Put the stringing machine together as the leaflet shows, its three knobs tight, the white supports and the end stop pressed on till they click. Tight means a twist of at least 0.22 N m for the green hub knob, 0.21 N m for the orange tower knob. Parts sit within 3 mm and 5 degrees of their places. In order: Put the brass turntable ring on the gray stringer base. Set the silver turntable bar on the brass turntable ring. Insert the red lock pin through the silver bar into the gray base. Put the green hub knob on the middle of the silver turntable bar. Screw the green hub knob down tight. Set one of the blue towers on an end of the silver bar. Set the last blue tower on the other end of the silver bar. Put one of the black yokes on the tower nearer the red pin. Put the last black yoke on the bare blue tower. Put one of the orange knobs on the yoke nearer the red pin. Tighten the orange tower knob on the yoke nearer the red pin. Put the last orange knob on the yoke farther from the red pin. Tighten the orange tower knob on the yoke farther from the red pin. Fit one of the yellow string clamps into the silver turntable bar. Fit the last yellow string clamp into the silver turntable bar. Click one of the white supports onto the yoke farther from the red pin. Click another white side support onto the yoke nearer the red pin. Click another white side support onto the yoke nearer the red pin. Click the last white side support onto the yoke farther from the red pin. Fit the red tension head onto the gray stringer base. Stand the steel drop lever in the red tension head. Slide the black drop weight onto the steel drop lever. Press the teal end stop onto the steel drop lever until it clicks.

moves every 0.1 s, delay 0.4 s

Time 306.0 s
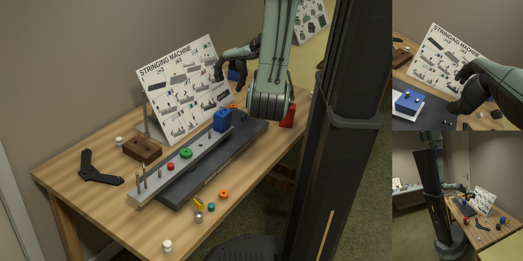C536 R530676558486599501429489569066t519514648i530599650m508599650r487548579e544631454

R508497544495494491500
R508497545495494491500
R508497546495494492500
R508496546496494492500
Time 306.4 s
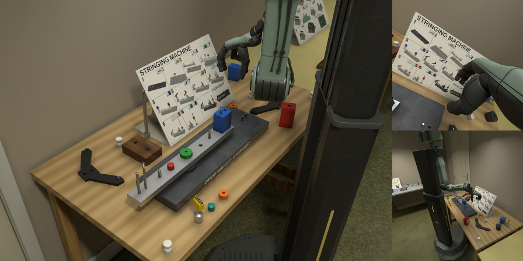C536 R534675578492600494425498567066t519514648i530599650m508599650r487548579e549633478

R509496545497495493500
R509496544499497495500
R509496543
R510497543504502501500
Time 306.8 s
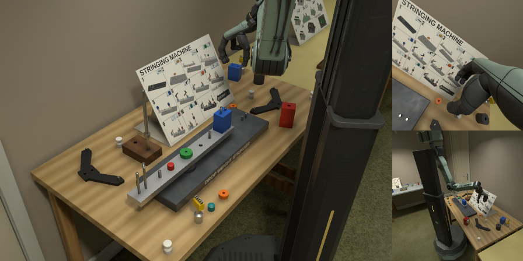C536 R538674597506599485420514559066t519514648i530599650m508599650r487548579e552627504

R510497542507504503500
R510496542508505505500
R510496541508506506500
R510496539508506505500
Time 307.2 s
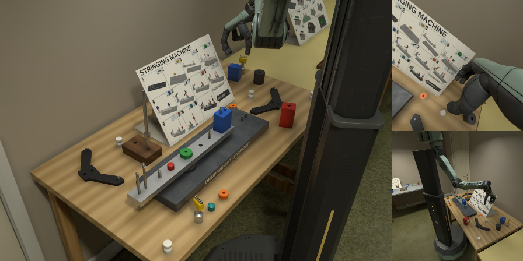C536 R543672619512598484419519556066t519514648i530599650m508599650r487548579e554614530

R509498533508505504500
R508499527507504504500
R506500518505503503500
R504499511
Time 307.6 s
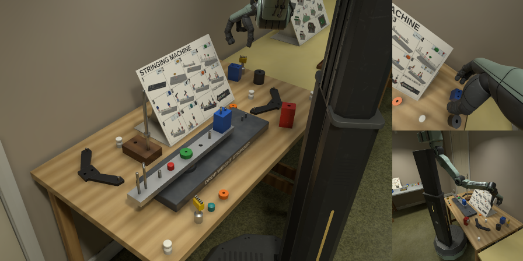C536 R546671638504600493423507563066t519514648i530599650m508599650r487548579e559604542

R502500505502501501500
hold
hold
hold
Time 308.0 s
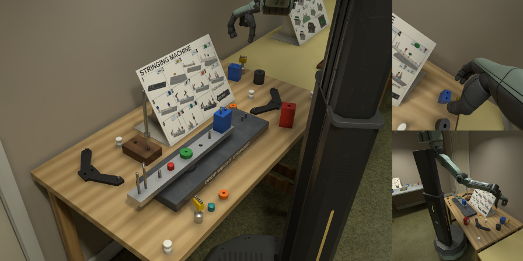C536 R549670646499600499425501567066t519514648i530599650m508599650r487548579e561599547

hold
hold
R500499500e500504499
Re499507499
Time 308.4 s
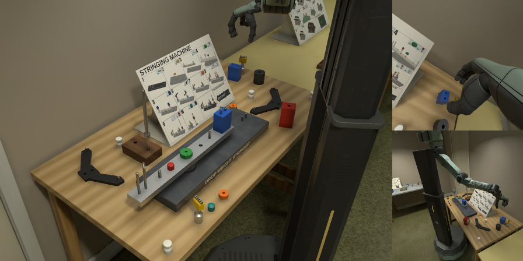C536 R549670647499600500426499567066t519514648i530599650m508599650r487548579e561598548

hold
Re499509499
Re499513498
Re499514498
Re500512499
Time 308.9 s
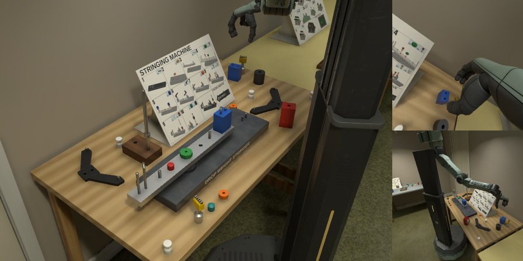C536 R549670647499600500426499567066t519514648i530599650m508599650r487548579e561600547

Re500514499
Re500515499
Re500516500
Re500516500
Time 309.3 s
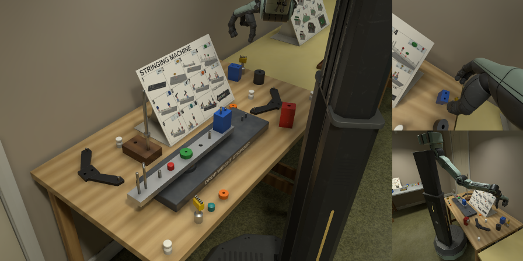C536 R549670647499600500426499567066t519514648i530599650m508599650r487548579e561604546

Re500517500
Re500518501
Re500518501
R500499500e500518502
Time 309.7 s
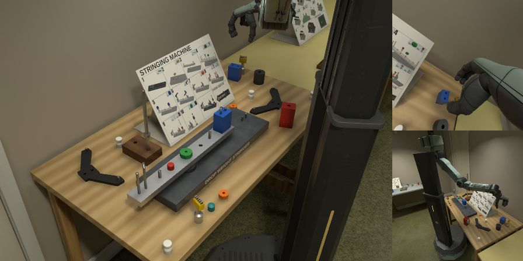C536 R549670647499600500426499567066t519514648i530599650m508599650r487548579e561611546

Re500518503
Re500518503
Re500517503
Re500516503
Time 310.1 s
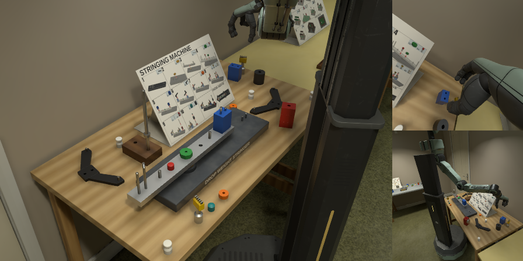C536 R549670647499600500426499567066t519514648i530599650m508599650r487548579e561621546

Re500516504
Re501516504
Re501516504
Re501515505
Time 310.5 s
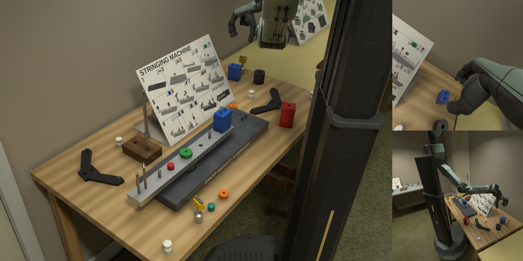C536 R549670647499600500426499567066t519514648i530599650m508599650r487548579e561629547

Re501515505
Re501515505
Re501514505
Re501513505
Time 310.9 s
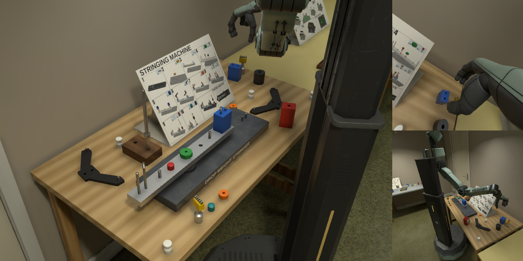C536 R549670647499600500426499567066t519514648i530599650m508599650r487548579e561634549

Re501513505
Re501513505
Re501513506
Re501513506
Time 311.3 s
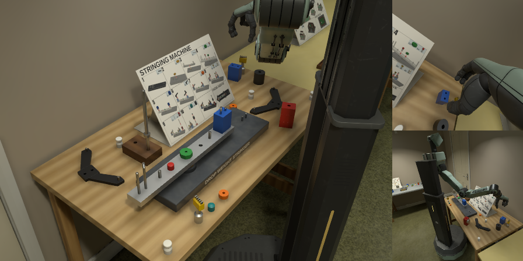C536 R549670647499600500426499567066t519514648i530599650m508599650r487548579e562641551

Re501513506
Re501512506
Re501511506
Re501510505
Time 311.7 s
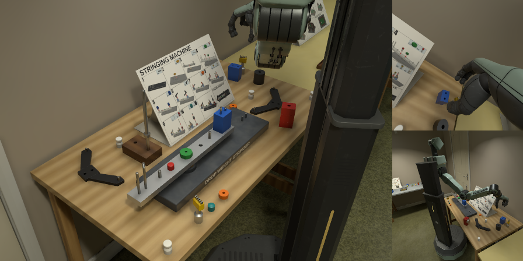C536 R549670647499600500426499567066t519514648i530599650m508599650r487548579e562647553

Re501509505
Re500507504
R500501499e500506503
Re500506503
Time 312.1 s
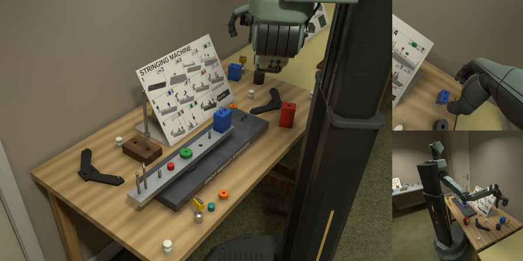C536 R549670647499600500426499567066t519514648i530599650m508599650r487548579e563654556

Re500505503
Re500504503
hold
Re500503502
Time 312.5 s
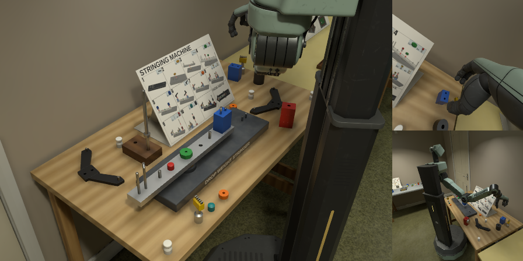C536 R549670647499600500426499567066t519514648i530599650m508599650r487548579e563657557

hold
R500501500
hold
hold
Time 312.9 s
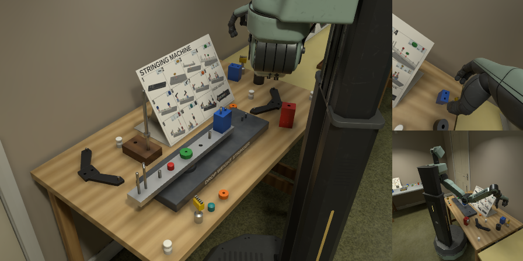C536 R549670647499600500426499567066t519514648i530599650m508599650r487548579e563658558

R499502500500499500500t500499500
R499505502
R498508504500498500500
R498512505500496500500
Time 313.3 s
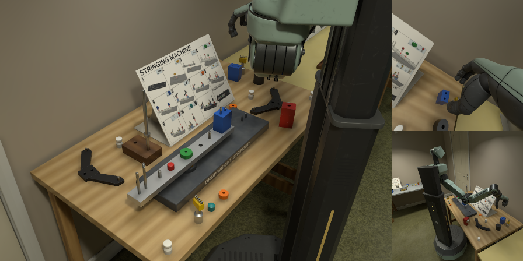C536 R549670647499600500426499567066t519514648i530599650m508599650r487548579e563658559

R498516506500495500500
R498519507500495500500
R497521509500494499500
R496522510501493499500
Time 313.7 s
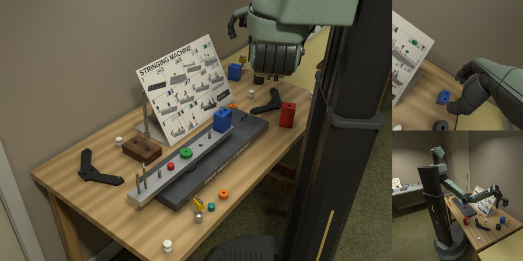C536 R548674649499600500423499564067t519513648i530599650m508599650r487548579e563658559

R496523510501493500500
R497524509500494500500
R498523509500495500500
R498523508501496500500
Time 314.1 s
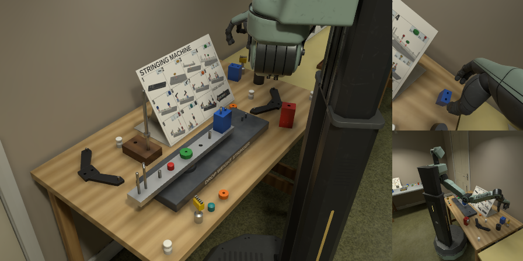C536 R547683653500600499418500557067t519513648i530599650m508599650r487548579e562655560

R498523505501497500500
R499524503501498500500
R499525502
R499525502
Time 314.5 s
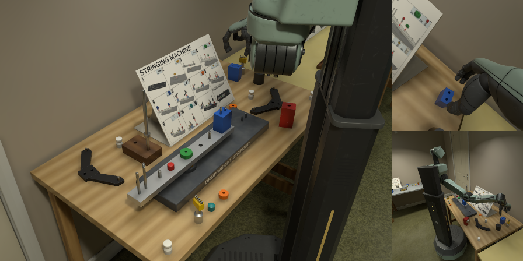C536 R546692656500600499414500550067t519513648i530599650m508599650r487548579e562651562

R500524501
R500522500
R500519500
R500515500
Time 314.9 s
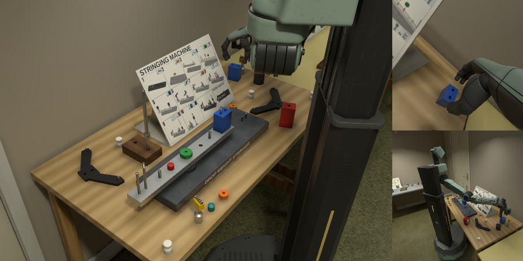C536 R545703658499600499412500548067t519513648i530599650m508599650r487548579e562650563

R500510500
R500506500
hold
hold
